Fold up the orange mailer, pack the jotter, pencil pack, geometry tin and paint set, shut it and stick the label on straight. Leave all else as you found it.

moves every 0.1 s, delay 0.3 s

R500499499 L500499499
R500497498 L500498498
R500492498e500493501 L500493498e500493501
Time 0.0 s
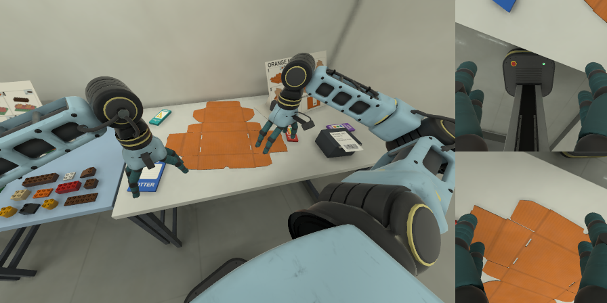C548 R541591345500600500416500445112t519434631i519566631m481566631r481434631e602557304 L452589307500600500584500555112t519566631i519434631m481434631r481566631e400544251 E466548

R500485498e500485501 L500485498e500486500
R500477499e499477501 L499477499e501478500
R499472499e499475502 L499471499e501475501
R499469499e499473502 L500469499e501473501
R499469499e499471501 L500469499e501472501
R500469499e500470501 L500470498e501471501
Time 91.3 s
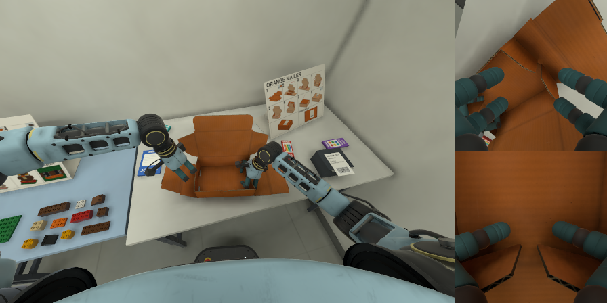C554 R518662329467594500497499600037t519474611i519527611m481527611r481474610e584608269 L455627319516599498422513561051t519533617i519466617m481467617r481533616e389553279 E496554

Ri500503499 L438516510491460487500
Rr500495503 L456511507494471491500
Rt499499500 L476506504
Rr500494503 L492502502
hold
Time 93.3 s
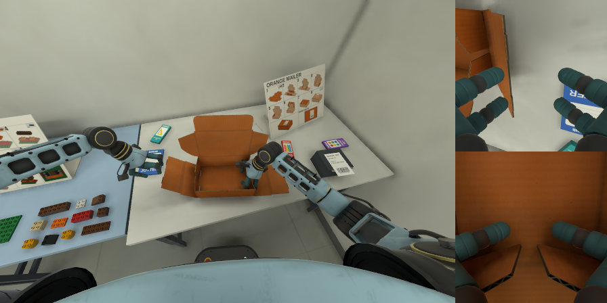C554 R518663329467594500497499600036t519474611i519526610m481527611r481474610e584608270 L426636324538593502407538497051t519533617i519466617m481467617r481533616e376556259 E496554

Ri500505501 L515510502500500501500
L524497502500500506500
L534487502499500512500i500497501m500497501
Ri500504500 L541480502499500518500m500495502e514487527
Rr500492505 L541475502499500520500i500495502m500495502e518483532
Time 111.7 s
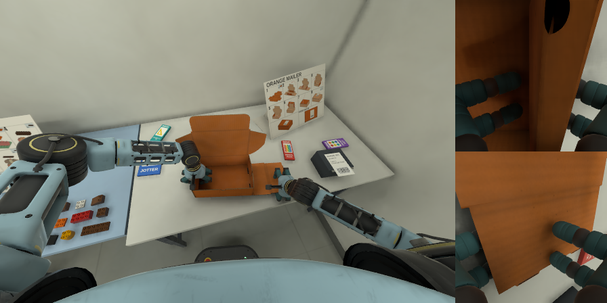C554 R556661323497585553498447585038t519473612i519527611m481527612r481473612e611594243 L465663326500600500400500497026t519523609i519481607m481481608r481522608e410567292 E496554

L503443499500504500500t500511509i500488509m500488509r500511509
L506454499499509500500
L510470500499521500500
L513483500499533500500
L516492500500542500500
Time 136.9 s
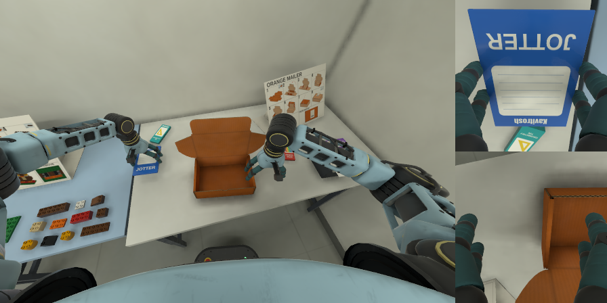C554 R534627317501600500400501492112t519434632i519566631m481566631r481434631e600584282 L407645344500600501401500483099t519557632i519442632m481442632r481558632e390558278 E496554

R512501491 L546468454499475499500e491485485
R512501491 L550469456499475499500e497487494
R513501491 L553471459499475499500
R513501491 L557472463499475499500
R512501490 L560475467499474499500
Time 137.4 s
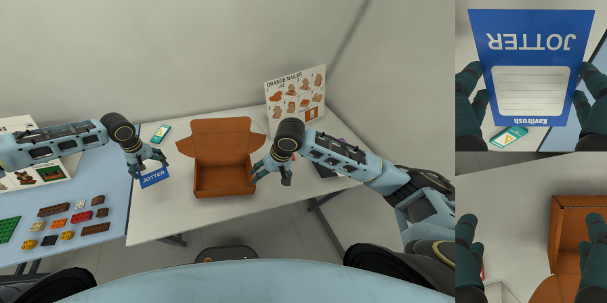C554 R539627314501600500400501492112t519434632i519566631m481566631r481434631e605582278 L424631325500600501414500449099t519557632i519442632m481442632r481557632e381550267 E496554

R512501491 L563478473499474500500
R512501491 L566482478499473500500e530490537
R512501491 L568487486499472499500e540491543
R512501491 L570492493499471499500e547493545
R511500491 L571499502499470499500e554497545
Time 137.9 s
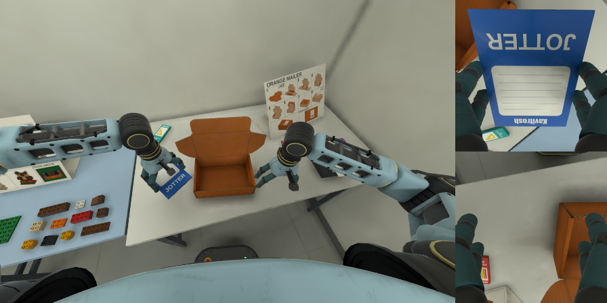C554 R543628310501600500400501492112t519434632i519566631m481566631r481434631e609580274 L447621312499600501438500421099t519557632i519442632m481442632r481557632e383546271 E496554

R512500490 L570506510500469499500
R511501490 L566514519500468499500
R511501490 L562520526501468499500
R511501491 L554529531501473499500
R511500491 L546533532501480498500
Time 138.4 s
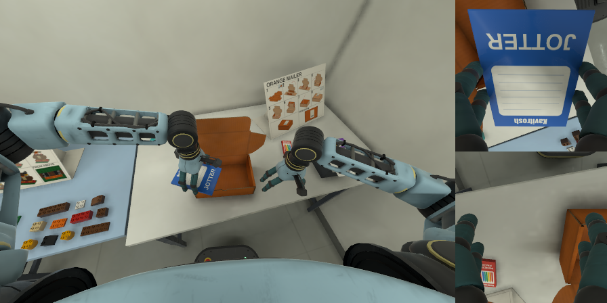C554 R548628307501600500400501492112t519434632i519566631m481566631r481434631e613577269 L475620312499600499476499403099t519557632i519442632m481442632r481557632e402544289 E496554

R507500493 L530526523
L516515512
L505505504502498499500
L500501500
hold
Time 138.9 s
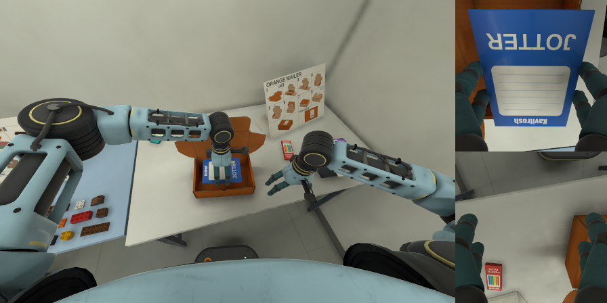C554 R552629304501600500400501492112t519434632i519566631m481566631r481434631e617573264 L494631323499600499506499400099t519557632i519442632m481442632r481557632e424552298 E496554

hold
hold
hold
R499499500 L499499500
hold
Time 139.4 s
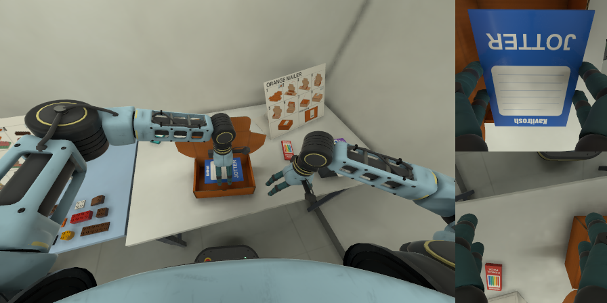C554 R552628304501600500400501492112t519434632i519566631m481566631r481434631e617572264 L495632324500600500508500400099t519557632i519442632m481442632r481557632e426553299 E496554

hold
hold
R500500499
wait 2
L498512505
L498526510e509513501
L498541511e513521501
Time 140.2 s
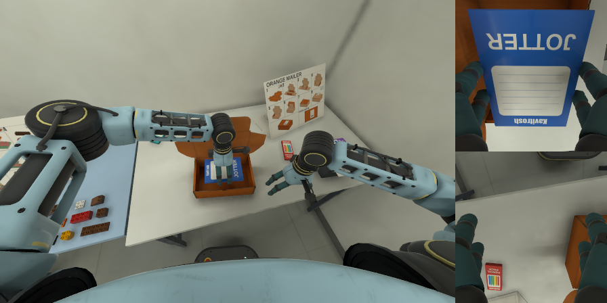C554 R552629304501600500400501492112t519434632i519566631m481566631r481434631e617572264 L495632324500600500508500400099t519557632i519442632m481442632r481557632e426553299 E496554

L498549507e514525500
L499553503e514530498
L499552500t500487502i500521502m500521502r500480502e514529497
L499543498t500496501i500507502m500507502r500493502
L499531498t500501500i500499500m500499500r500501500
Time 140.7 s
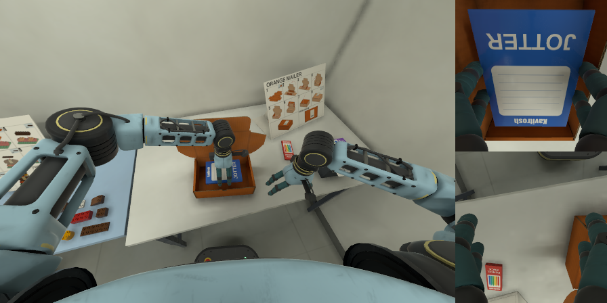C554 R552628304501600500400501492112t519434632i519566631m481566631r481434631e617572264 L494642327500600500508500400099t519557632i519442632m481442632r481557632e429559299 E496554

L499518499t500503500i500497500m500497500r500503500
L499508499t500505500i500496500m500496500r500505500
hold
Li500497500
Lt500501500r500502500
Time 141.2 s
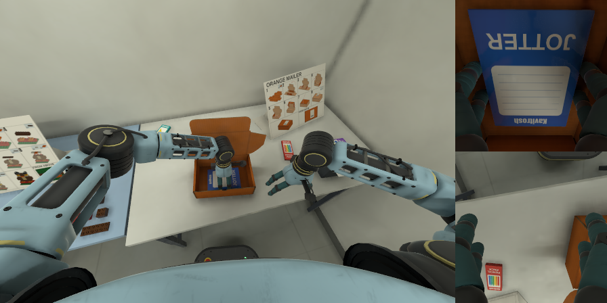C554 R552629304501600500400501492112t519434632i519566631m481566631r481434631e617572264 L494659327500600500508500400104t519559631i519440632m481440632r481560632e434568298 E496554

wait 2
L499478499i500499501m500499501
L499456499
L499438500t500501500i500501500e484466504
L499437499i500500499m500500499e486465503
L499454498t500501500m500499499r500501500
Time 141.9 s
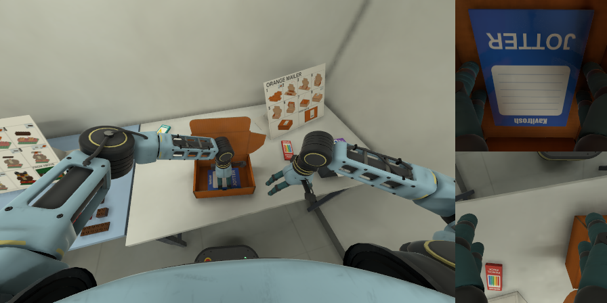C554 R552629304501600500400501492112t519434632i519566631m481566631r481434631e617573264 L494659327500600500507500400112t519564631i519436632m481437632r481564632e433568298 E496554

R499499499 L498472495t500501500
L492478482
L485475465
L477472450
L472474442e461480488
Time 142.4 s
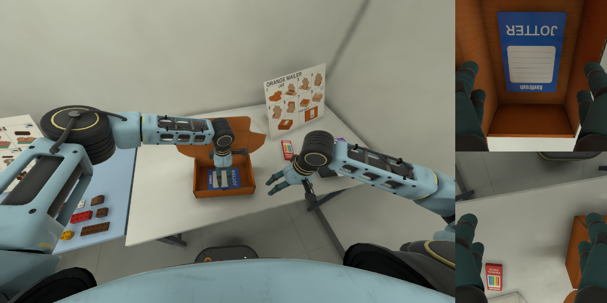C554 R552628304501600500400501492112t519434632i519566631m481566631r481434631e617572264 L494638327500600501508501400112t519565631i519435631m481435632r481565632e428556299 E496554

L468478440e460481485
L465482441e462483483
L460487443
L454492449
L447502465
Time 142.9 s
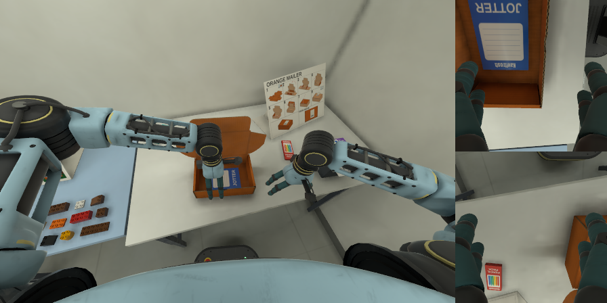C554 R552628304501600500400501492112t519434632i519566631m481566631r481434631e617572264 L486628310501600502507501400112t519565631i519435631m481435632r481565632e414548295 E496554

L442509483
L439511499
L442509507e459501457
L458505507
hold
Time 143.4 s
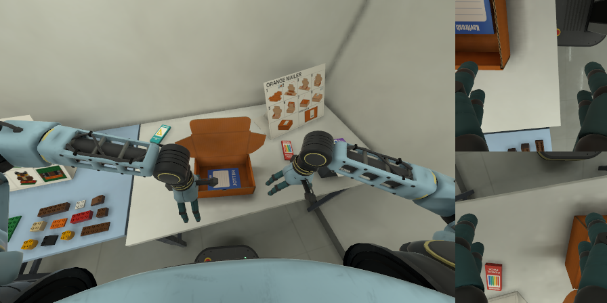C554 R552629304501600500400501492112t519434632i519566631m481566631r481434631e617573264 L467626293501600501507501400112t519565631i519435631m481435632r481565632e395546284 E496554

hold
hold
hold
hold
B500501497
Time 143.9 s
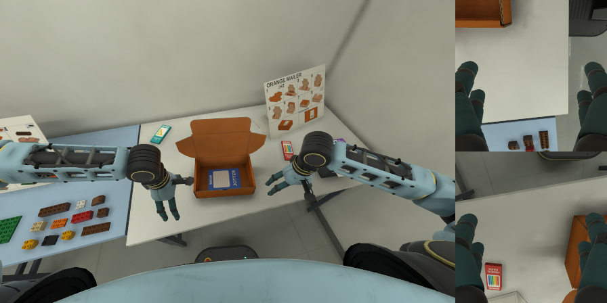C554 R552629304501600500400501492112t519434632i519566631m481566631r481434631e617573264 L452629295501600500507500400112t519565631i519435631m481435632r481565632e384547272 E496554

B501503488
B502507474
B503511460
B503514449
B504516439
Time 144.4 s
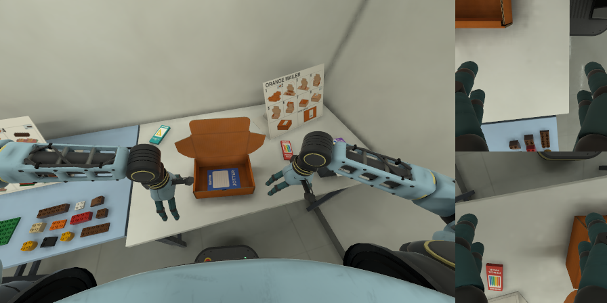C554 R552629304501600500400501492112t519434632i519566631m481566631r481434631e617573263 L452629295500600500508500400112t519565631i519435631m481435632r481565632e384547274 E496554

B505518431
B506520425
B506521422
B506520423
B506519426
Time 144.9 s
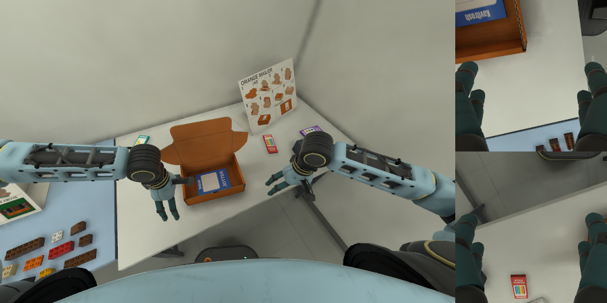C554 R552629304501600500400501492112t519434632i519566631m481566631r481434631e617573264 L452629295500600500508500400112t519565631i519435631m481435632r481565632e384547272 E496554

B505518431
B504517438
B503514448
B503510460
B502507474
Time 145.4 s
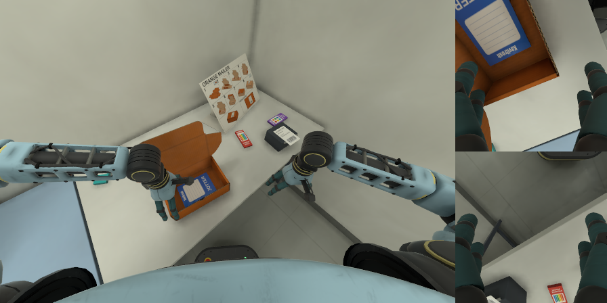C554 R552629304501600500400501492112t519434632i519566631m481566631r481434631e617573264 L452629295500600500508500400112t519565631i519435631m481435632r481565632e384547272 E496554

B501503488
hold
hold
hold
hold
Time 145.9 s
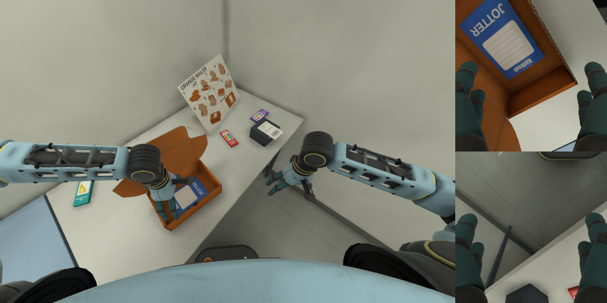C554 R552629304501600500400501492112t519434632i519566631m481566631r481434631e617573264 L452629295500600500508500400112t519565631i519435631m481435632r481565632e384547272 E496554

hold
L501480501500490500500t500491500i500509500m500508500r500491500
L503459503500480500500t500489500i500512500m500511500r500489500
L505441505500475500500t500489499m500510499r500490499
L504434506500477500500t500490499i500510499m500509499r500491499e500474493
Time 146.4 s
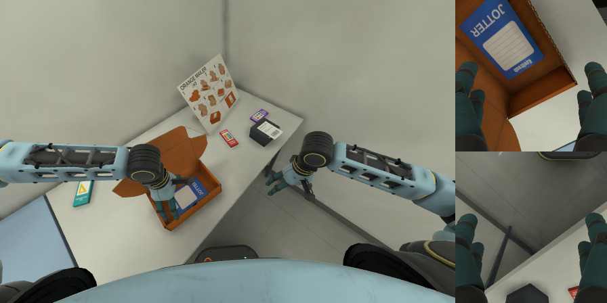C554 R552629304501600500400501492112t519434632i519566631m481566631r481434631e617573264 L452629295500600500508500400112t519565631i519435631m481435632r481565632e384547272 E496554

L503430507500480500500t500496499i500504499m500509499r500491499
L501429508500482500500t500495500i500504500m500504500r500496500
L498429508499482500500i500504500m500504500r500496500
L495429509499482500500t500494501i500508501m500505501r500495501
L491430509499481500500t500499500i500502500m500502500r500498500e503476491
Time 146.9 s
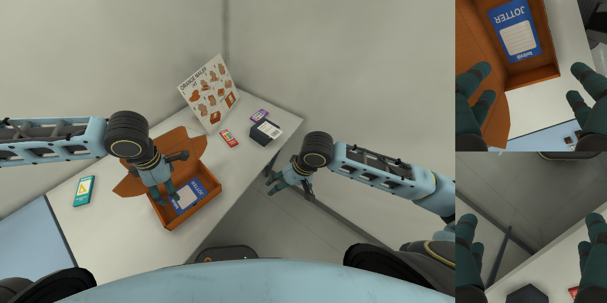C554 R552629304501600500400501492112t519434632i519566631m481566631r481434631e617573264 L453605298500600501538501407085t519550631i519450631m481450631r481550631e383539269 E496554

L486430510500480500500t500495500i500506500m500506500r500494500e502477489
L478434511500478500500t500501500i500499500m500499500r500500499e500481487
L469439513499476501500e497487486
L456453514499474501500i500497500m500498500e492496482
L445469514499473501500r500502500e488505479
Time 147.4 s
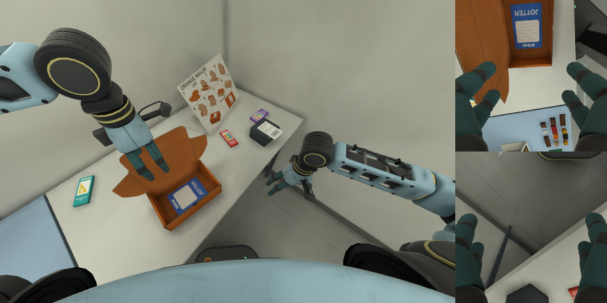C554 R552629304501600500400501492112t519434632i519566631m481566631r481434631e617573264 L450576302501600501561500421074t519545631i519455631m481455632r481545631e383530265 E496554

L437490513500474501500e483515475
L434508511500475501500e482522475
L435522509500478501500e482525473
L437532507500480501500
L440538506500482501500
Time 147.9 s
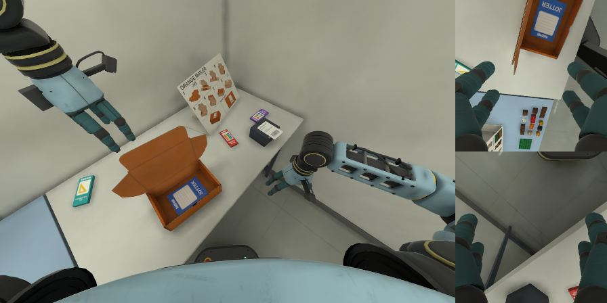C554 R552629304501600500400501492112t519434632i519566631m481566631r481434631e617573264 L431562308501600500585499447078t519547631i519453631m481453632r481547631e379529257 E496554

L442542505500483501500
L444545504500485501500
L446548504500486501500
L447549503500486502500
L448550503500486502500
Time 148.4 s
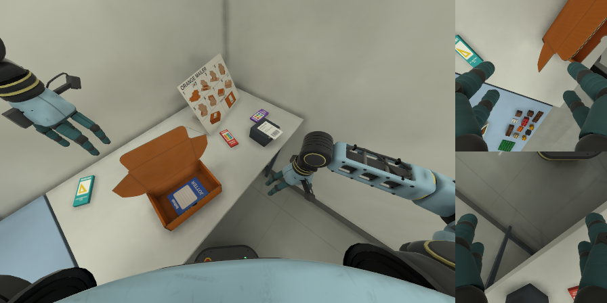C554 R552629304501600500400501492112t519434632i519566631m481566631r481434631e617573264 L406576312502600500596498472078t519547631i519453631m481453632r481547631e373540246 E496554

L449551502501487502500
L450552502501487501500
L451553502501487501500
L451553502500487501500
L451554502501487501500
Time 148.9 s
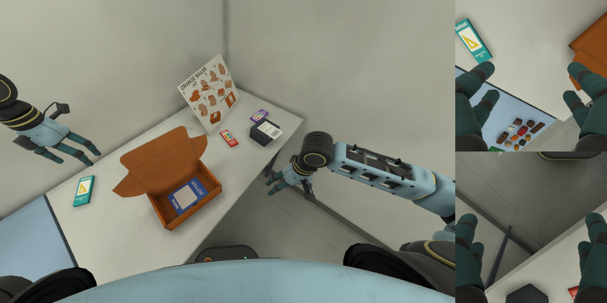C554 R552629304501600500400501492112t519434632i519566631m481566631r481434631e617573264 L385596314501600499600499491078t519547631i519453631m481453632r481547631e371548239 E496554

L452554502501487501500
L453555501501486502500
L454555501501486502500
L454555501501488502500
L456556501501490501500
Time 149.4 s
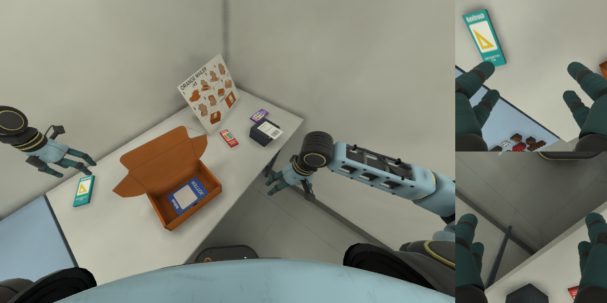C554 R552629304501600500400501492112t519434632i519566631m481566631r481434631e618573264 L365618315502600499600498510078t519547631i519453631m481453632r481547631e371551240 E496554

L458557501501493501500
L462555501
L473540500501499502500
L485522500
hold
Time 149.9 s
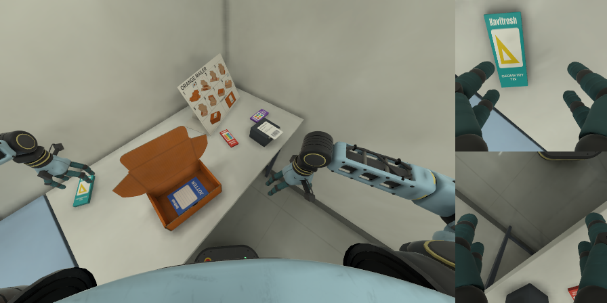C554 R552629304501600500400501492112t519434632i519566631m481566631r481434631e618573264 L348641316502600499597498525078t519547631i519453631m481453632r481547631e373554250 E496554

hold
hold
hold
hold
hold
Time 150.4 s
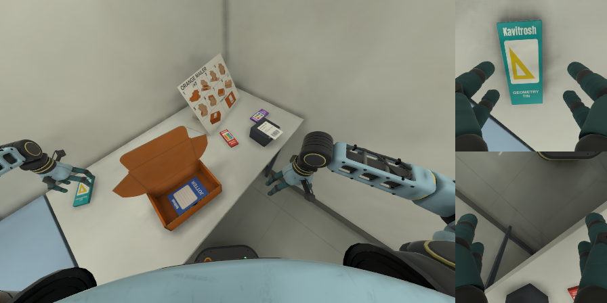C554 R552629304501600500400501492112t519434632i519566631m481566631r481434631e618573264 L342649317501600500597499525078t519547631i519453631m481453632r481547631e376559258 E496554

L502499499
hold
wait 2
L496512496500496500500
L492524494500494500500
L491531493500494500500
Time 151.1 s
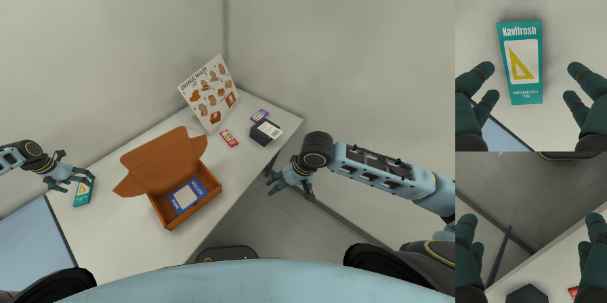C554 R552629304501600500400501492112t519434632i519566631m481566631r481434631e618573264 L342649317500600500597500525078t519547631i519453631m481453632r481547631e376559257 E496554

L494530496t500495500i500505500m500504500r500494500
L498522498t500489500i500511500m500510500r500488500
L500514498t500489500i500511500m500511500r500488500
L501506499t500489500i500511500m500511500r500488500
L501503499t500495500i500510500m500510500r500495500
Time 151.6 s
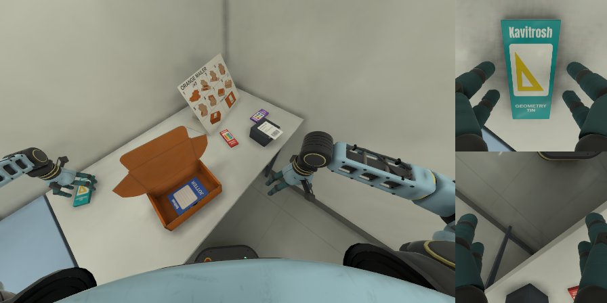C554 R553629304501600500400501492112t519434632i519566631m481566631r481434631e618573264 L340659315501600500595499531074t519544631i519455631m481455632r481545631e379565261 E496554

Lt500495500i500505500m500505500r500495500
L501503499500500500500t500499500i500499500m500505500r500499500
Li500499500
hold
Lt500494499i500510499m500509499r500491499
Lt500487497i500520496m500519496r500481496
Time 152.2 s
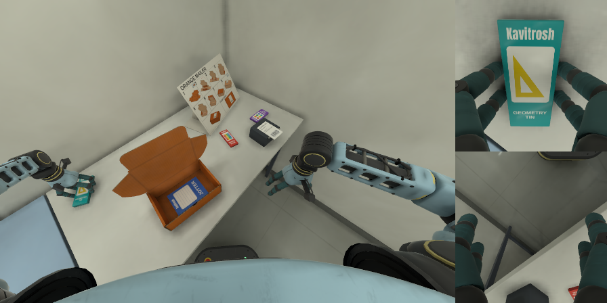C554 R552629304501600500400501492112t519434632i519566631m481566631r481434631e617573265 L339661316500600500595500531054t519534631i519464631m481463632r481534631e380568264 E496554

Lt500482496i500528493m500527493r500473493
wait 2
L501494499m500525494e497493500
L501484499t500485497i500525494m500524495r500476494e493485494
L504467497t500486497i500524494m500523495r500477494e486471481
L509452492i500523495m500522495r500478495
L520446486t500487497i500522495m500521495r500479495
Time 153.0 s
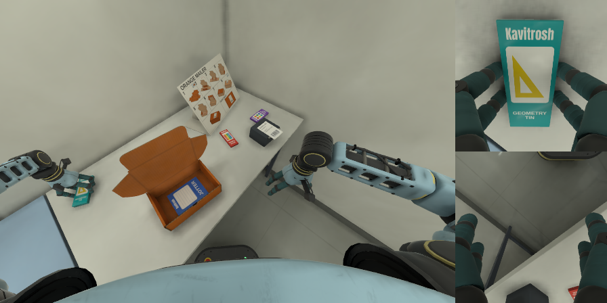C554 R552629304501600500400501492112t519434632i519566631m481566631r481434631e617573264 L340660315500600500595500531050t519532631i519465631m481466631r481532631e380567263 E496554

L529446481m500521496
L536451479i500521496m500520496r500480495
L540455477
L541463473
L539471469
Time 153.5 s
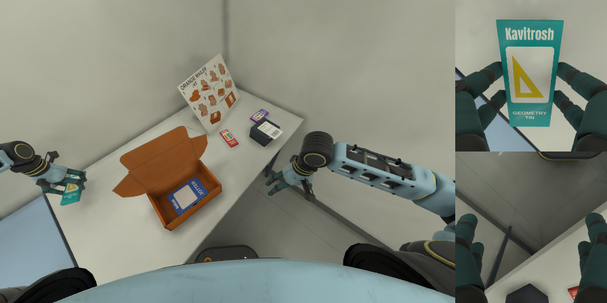C554 R552629304501600500400501492112t519434632i519566631m481566631r481434631e618573264 L346642311500600500595500531050t519532630i519465631m481465631r481532631e373555249 E496554

L528482475
L515490485
hold
hold
Lt500488498
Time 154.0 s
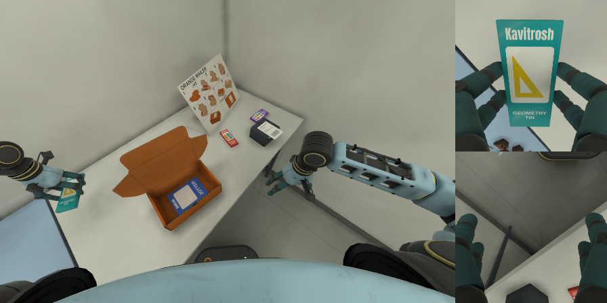C554 R552629304501600500400501492112t519434632i519566631m481566631r481434631e617573265 L360630301499600501595500531050t519532630i519465631m481465631r481532631e371555228 E496554

hold
hold
hold
L501499498
hold
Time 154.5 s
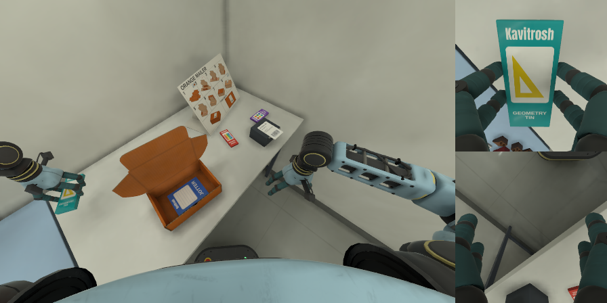C554 R552629304501600500400501492112t519434632i519566631m481566631r481434631e618573264 L360629300500600500595500531051t519532630i519465631m481465631r481532631e371555227 E496554

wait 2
B501499502
B502494510
B505488522
B508481535
B511475546
B514470555
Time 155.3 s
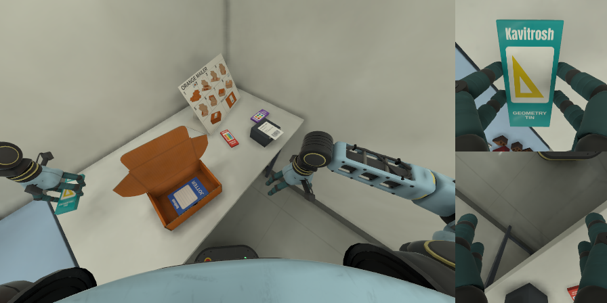C554 R553629304501600500400501492112t519434632i519566631m481566631r481434631e618573265 L361629300500600500595500531051t519532630i519465631m481465631r481532631e371555227 E496554

B516465564
B518462571
L501499499 B520459576
B521458578
B521457580
